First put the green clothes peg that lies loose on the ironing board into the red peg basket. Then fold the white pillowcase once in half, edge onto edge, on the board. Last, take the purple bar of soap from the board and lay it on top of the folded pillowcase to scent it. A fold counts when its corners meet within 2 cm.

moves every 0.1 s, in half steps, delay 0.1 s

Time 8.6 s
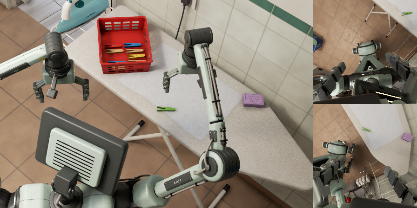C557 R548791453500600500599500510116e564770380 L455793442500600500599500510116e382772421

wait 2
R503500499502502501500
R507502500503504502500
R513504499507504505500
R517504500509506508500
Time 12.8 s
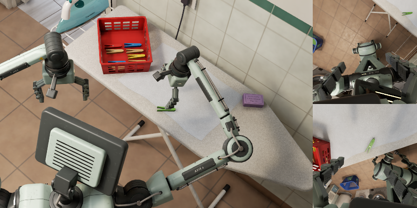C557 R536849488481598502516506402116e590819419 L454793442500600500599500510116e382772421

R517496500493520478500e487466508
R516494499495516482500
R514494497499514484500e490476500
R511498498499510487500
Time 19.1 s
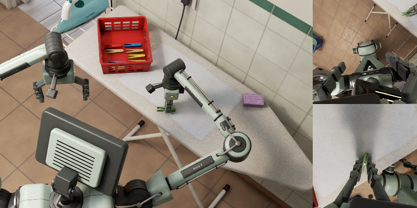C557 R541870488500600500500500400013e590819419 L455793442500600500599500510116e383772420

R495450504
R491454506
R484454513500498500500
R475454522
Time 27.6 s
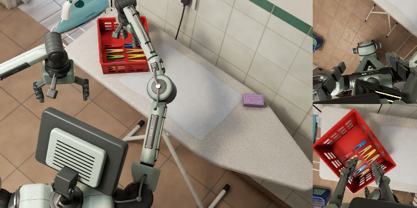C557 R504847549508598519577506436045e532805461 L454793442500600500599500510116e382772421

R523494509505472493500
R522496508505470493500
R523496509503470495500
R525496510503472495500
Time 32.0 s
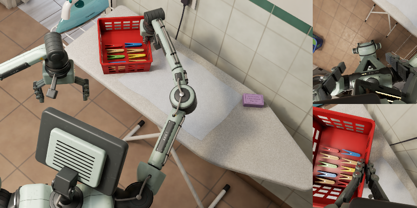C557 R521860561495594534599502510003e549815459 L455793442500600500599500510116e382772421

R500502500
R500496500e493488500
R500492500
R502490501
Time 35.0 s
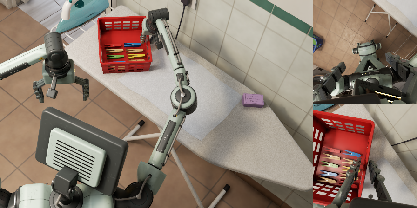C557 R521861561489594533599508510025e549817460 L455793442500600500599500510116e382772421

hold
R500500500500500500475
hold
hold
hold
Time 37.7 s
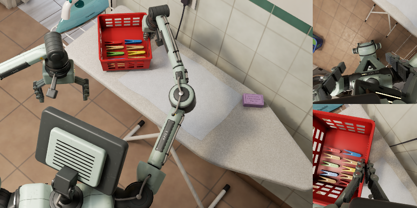C557 R521856561489594533599509510002e548814460 L455793442500600500599500510116e382772421

R495498497501508503500
R493498495501514503500
R492498494499518502500
R486498495500520500500
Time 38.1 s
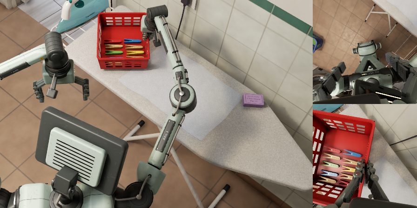C557 R519856561491593534600509501002e548813459 L455793442500600500599500510116e382772421

R482500495499524502500
R483498493499526502500
R480498494499528502500e484484499
R476498493499530502500
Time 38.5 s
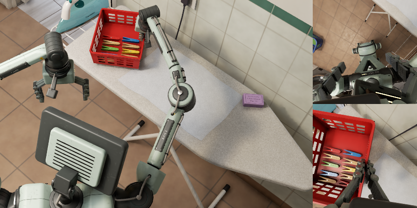C557 R516856560498594535598509482002e546811459 L455793442500600500599500510116e382772421

R473498493499530502500
R475498495500530500500
R475498495502530501500
R473498496501528503500
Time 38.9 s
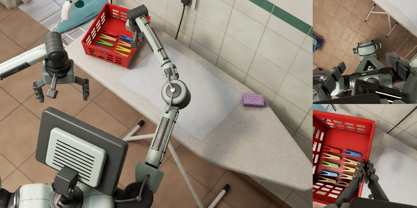C557 R510856558507594534591508459002e540809460 L455793442500600500599500510116e382772421

R473498496499524502500
R475500497499522502500
R480498498502518501500
R484498499502514501500
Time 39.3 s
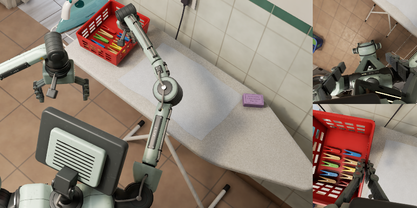C557 R504856558513594532581509442002e533808462 L455793442500600500599500510116e382772421

R488502499502510501500
R493506500502506501500
R497510501
R500512500
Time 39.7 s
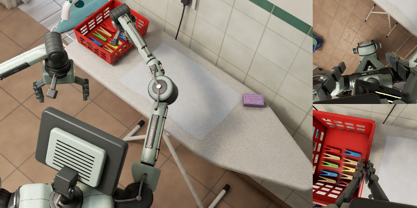C557 R502857558515594532577509437002e531809463 L455793442500600500599500510116e382772421

R500514500
R500512500
R500510500
R500508500
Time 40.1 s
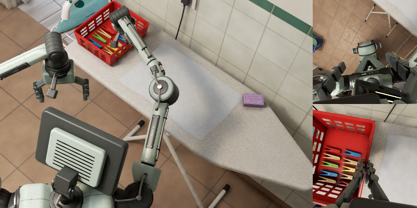C557 R502860558515594532577509437002e533810463 L455793442500600500599500510116e382772421

hold
hold
hold
R498502499498502499534
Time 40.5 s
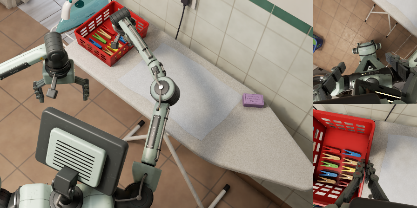C557 R502861558515593532577510437002e533810463 L455793442500600500599500510116e382772421

hold
R500500500
hold
hold
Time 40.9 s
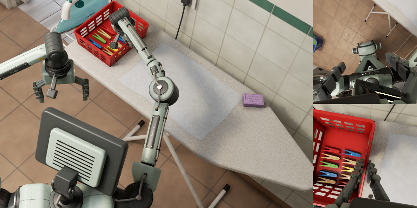C557 R502861558516594532577509436025e532810463 L455793442500600500599500510116e382772421

hold
hold
hold
R496488495e496486495 L510508514503504499460e506496495
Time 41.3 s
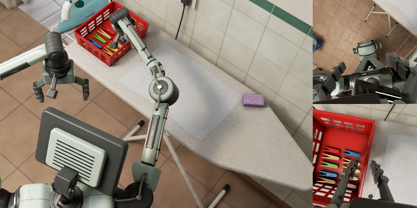C557 R502861558516594531577509436040e532810463 L455793442500600500599500510116e382772421

R493476493 L520514528506508499460e513492492
R492470490501500498500 L523516533506510499460
R494470491 L524518536506510499500
R495472489 L525522537508512498500
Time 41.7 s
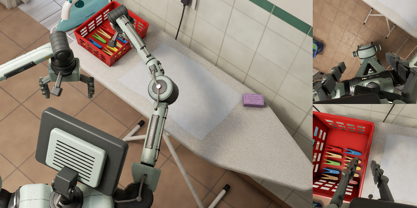C557 R501855556516593532577509436040e531806462 L459797449501600504600499503116e386772422

R497474491499500497500 L524524539508512498500e513506514
R498474492 L524524539508512498500
R500480493 L525526541508512498500
R501488496 L528528544509514497460
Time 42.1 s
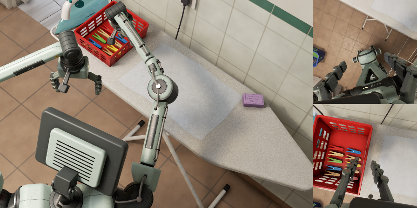C557 R500850554517593532577508436040e531804461 L465802458502600509600499493096e389774426

R501494498499500497500 L528528544509514497460
R507496500501500496500 L528528544511514498460
R515498503501500496500 L529530547510514500468
R525500505501500496500 L529532547510514500500
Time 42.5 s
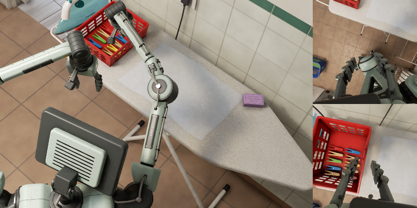C557 R502849554520593532577506436040e531803460 L471809468505599516598498482044e393777431

R533500506499500494500 L526534547511516498500e510514517
R537500506501500496500 L526536547509516497500
R541500507501500496500 L529538547509516497500
R546500507501500496500 L529538547511516498500
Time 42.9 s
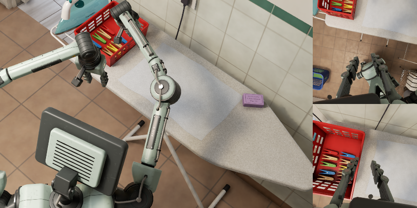C557 R510849555523592532577503436040e534804460 L478817478508597522595499470040e396782436

R546500507501500496500e513498495 L526540547511516498500
R545498509501500496500 L526540547509516497500
R543498508501500496500 L526540547509514497500
R539502507501500496500 L526540547509514497500
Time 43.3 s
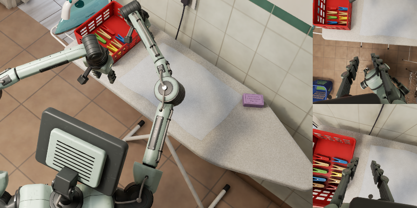C557 R520849557526591533577501436040e537804459 L484826489513595528591500459040e399787441

R534504507 L524540546508514496500
R533506508501500498500 L520540548505512496500
R533510508502500497500 L520542548505512496500
R533512508 L523544545507512497500
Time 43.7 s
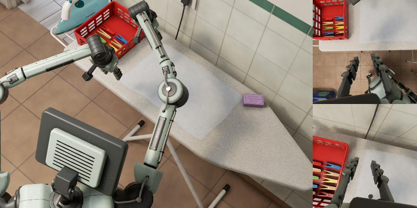C557 R528850559528590534577500437040e540806459 L489835500518594530586500450040e402794446

R532514507 L519544542508510496500
R527516507503500499500 L519542540506510495500
R522518508e511502498 L517542539505512496500
R518518505 L518542534505512496500
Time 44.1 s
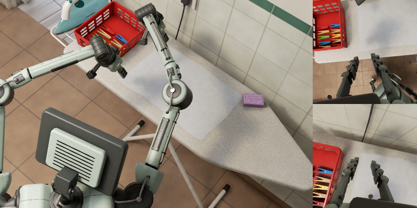C557 R534854560528589535577500437040e543808459 L493845509523592532582500442040e404801450

R513516506 L516542530505510496500
R511520505 L513542526504508498500
R511522505 L513540524504506498500
R508522506 L514538519
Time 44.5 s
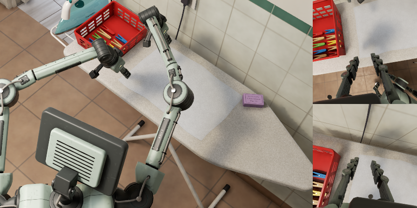C557 R537858561528589535577500437040e544810459 L497854515527590533577500437040e406808454

R505522506 L511538515
R505524503497502501500 L510538514
R503522502 L509536511
R501512503 L505522506
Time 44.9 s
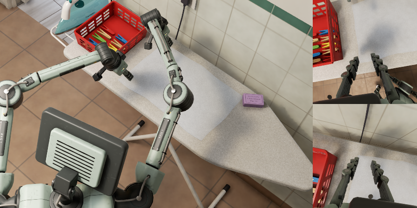C557 R538863562528590533577500436040e544812460 L499863518528590534577500437040e408813455

hold
hold
hold
hold
R502510501 L501508503
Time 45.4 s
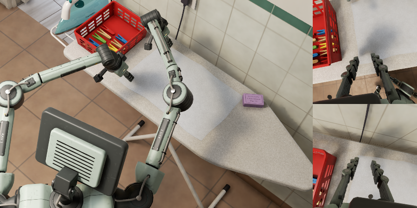C557 R538864563528590533577500436040e544813460 L499864518528590534577500437040e408813455

R502518501 L501518503
R502522504 L502522504
R502520504 L501520506
R502520504 L499520504
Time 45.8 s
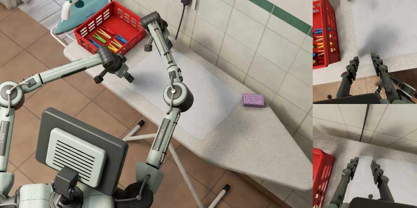C557 R538867563528590533577500436040e544815461 L499867519528590534577500437040e409815456

R503520502 L501520503
R502512501
L500502500
hold
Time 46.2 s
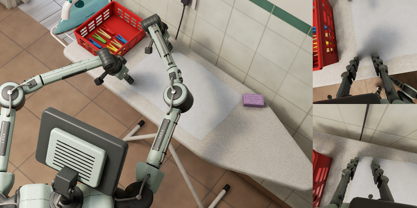C557 R539871564528590533577500436040e545816461 L499871520528590534577500437040e409816457

hold
hold
R502502501 L500504500
R500506500 L500506500
R500508500 L500508500
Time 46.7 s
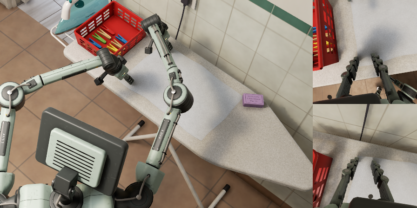C557 R539871564528590533577500436040e545816461 L499871520528590534577500437040e408817457

R500508500 L500506500
R500506500 L500506500
R500506500 L500508500
R500508500 L500510500
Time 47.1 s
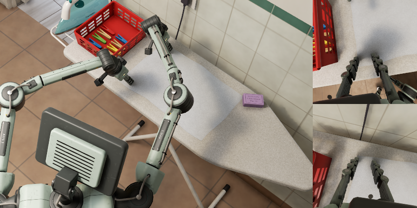C557 R539872564528590534577500436040e545817461 L499872520528590534578500437040e408817457

R500510500
hold
hold
hold
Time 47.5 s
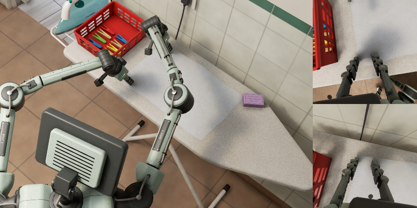C557 R539872564528590534577501436040e545817461 L499872520528590535578500437040e408817457

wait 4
R500510500498498499490 L500510500499500502490
hold
R500510500497500501500
hold
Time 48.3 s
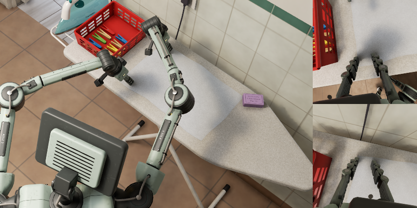C557 R538872564528590535577501437032e546817461 L499872520528590535578500437040e408817457

hold
R503512499
hold
hold
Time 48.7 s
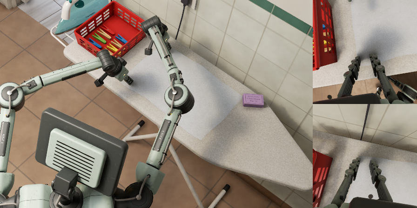C557 R538872564527590535577501436030e546817461 L500872519528590534578500437030e408817457

hold
hold
R503510499498500499490 L498510503499500502490
hold
R503512499
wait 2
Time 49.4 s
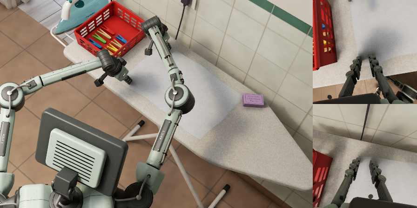C557 R538872564527590535577501436026e546817461 L500872519528590534577499437022e408817457

hold
hold
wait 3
R503510499498500499490 L499510502499500502490
R503512499498500499490 L499510502499500502490
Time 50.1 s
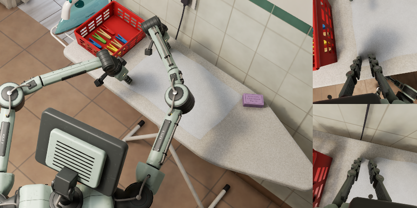C557 R538872564528590535577501436022e546817461 L500872519528590534577499437021e408817457

R503512502497500501490 L499510502501500503490
L499510502501500503490
R503512499498500499490 L503510499500502500497
R500510500498500499497
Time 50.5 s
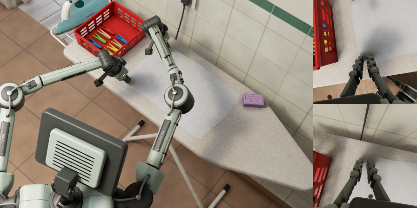C557 R539872564528590535577501436012e546817461 L499872520528590535577500437006e408817457

hold
hold
R499510502
hold
hold
hold
R499512502 L502510501
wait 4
R499510502
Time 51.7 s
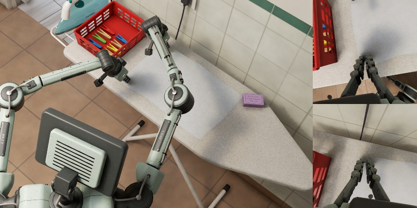C557 R539872564528590534577500436009e546817461 L499872519528589534577500436005e408817457

hold
hold
R499512502
hold
hold
hold
hold
hold
R499510502
hold
R499512502
hold
hold
hold
hold
hold
R499510502
L500512500
R499512502
L502510501
hold
hold
hold
hold
R499510502
hold
hold
R499512502
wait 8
R499510502500500500495 L502512501499500502495
hold
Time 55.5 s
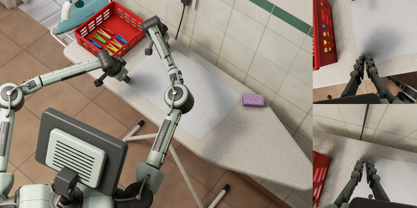C557 R539872564528590534577500436009e546817461 L499872520528589535577500436005e408817457

L500510500
R499512502
hold
hold
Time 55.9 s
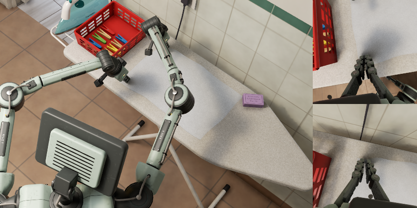C557 R539873564528589534577500436000e546817461 L499872519528590534577500436000e408817457

L499510502
R501502503500500500500 L501502503500500500500
hold
hold
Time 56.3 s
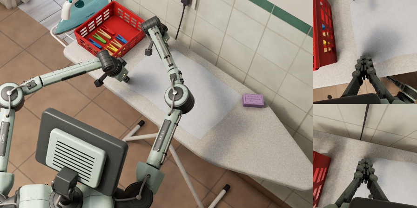C557 R539873564528589534577500436000e546817461 L500872520529589534577500436000e408817457

L500502500
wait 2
R498498499 L500498500
R497490498 L498490499
R498484496 L498484499
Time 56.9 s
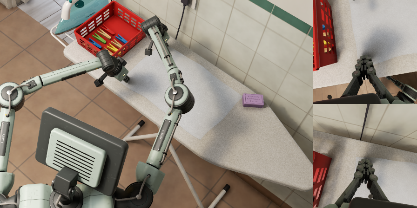C557 R539872564528590534577500436000e546817461 L499872519528590534577500436000e408817457

R499482497499500502500 L498480496499500502500
R498482499 L497480498
R497484498 L498482499
R498488499 L498488499
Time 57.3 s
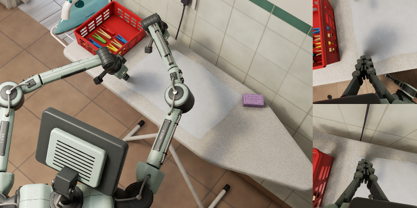C557 R538868563528590534577500436000e546815461 L499867519528590534577500436000e408815456

R501494498
R500500500
hold
R500500500500500500540 L500500500500500500540
R507494493497500501540 L507492493500500500540
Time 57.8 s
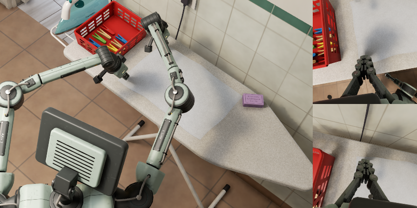C557 R538867563528590534577500436000e546815461 L499867519528590534577500436000e408815456

R517482483496500502540 L517482483501500498540
R524472475498500503540 L525474474501500498540
R528468470495500504540 L530470470503500499540
R534470468494500505540 L533472467503500499540
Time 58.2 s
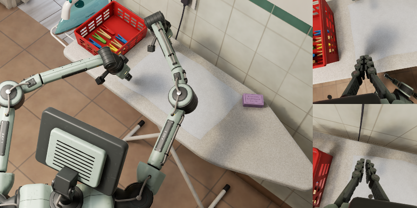C557 R542862559526591532577500436021e551812457 L503862515528589535577500436014e410811455

R538474466494500505540 L535474463501500498540
R539478464494500505540e533486474 L539478461501500498540
R539486461492500504540 L542488461501500498540
R543492462492500504539 L543494459501500498540
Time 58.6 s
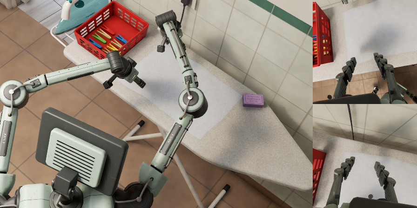C557 R550857551522593528577501436078e559810451 L511857506529589536577500437072e415808453

R546498461490500508500 L544498457501500498531
R546502461490500508500 L546502459502500497500
R548502462490500508500 L544502460
R545500466490500508500 L542504461501500498500
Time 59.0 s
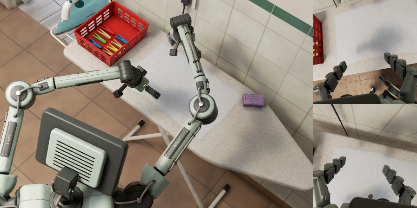C557 R560857542517596522577500437110e567811446 L521857497531588537577500437110e421806451

R542500468490502508500 L539504464
R538500470491502506500 L537506467503502499500
R535500473492500504500e516498484 L533506474
R525500481495500504500 L524506480501500498500
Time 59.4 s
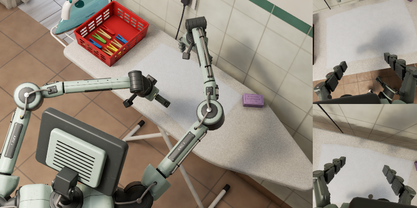C557 R570857535512598515577500436110e571812442 L530858489531587539577501436110e428805449

hold
hold
hold
R500502500 L500502500
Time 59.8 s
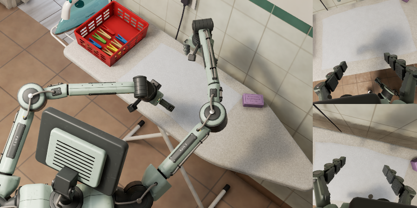C557 R572857533511599513577500436110e572812442 L532859488531587539577500437110e428804449

R502512501 L503510502
R505522503 L505518506
R505530506 L508524510
R504536505 L506528512
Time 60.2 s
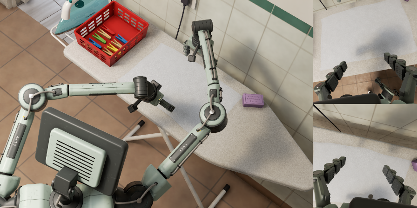C557 R573860534511599513577500436110e572814442 L532861488532587539577500437110e430806450

R504536505 L506532512
R504536505 L508532510
R504536505 L506530509
R504536505 L505528511
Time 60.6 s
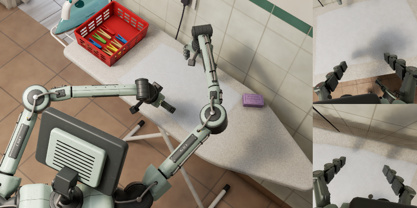C557 R573868535511599513577500436110e573817442 L534868491531587539577500436110e432810451

R504532505 L506526509
R505526503e499504502 L505522506
R503514502 L502512504e506502499
L502502501
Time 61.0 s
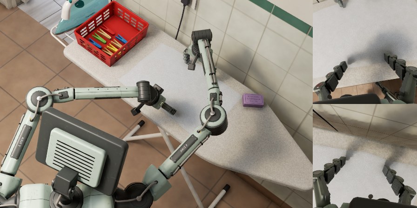C557 R574875536511599513577500436110e573819443 L535874493531587539577500436110e433813451

hold
hold
hold
R500502500 L499502502
